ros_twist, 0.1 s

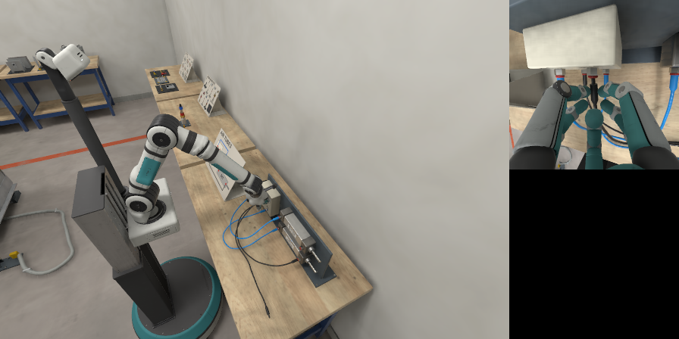R 573 -98 169, 29 32 -90, -78 -46 -42, 25, tips 0 -23 146, 22 -7 147, 11 15 146, 12 -17 93, -17 -6 146. Base. Camera 197 -819 1090, 33 68 -65, 90 -43 1

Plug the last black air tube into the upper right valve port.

twist: {linear: {x: -0.003, y: 0.001, z: 0.002}, angular: {x: 0.00, y: 0.00, z: 0.00}}
gripper: {position: 0.024}
thumb: {thumb_x: 0.000, thumb_y: 0.000, thumb_z: 0.000}
index: {index_x: 0.000, index_y: 0.000, index_z: 0.000}
middle: {middle_x: -0.027, middle_y: -0.034, middle_z: 0.003}
ring: {ring_x: 0.000, ring_y: 0.000, ring_z: 0.000}
little: {little_x: 0.039, little_y: 0.010, little_z: 0.000}
cmd_vel: {linear: {x: 0.000, y: 0.000}, angular: {z: 0.00}}
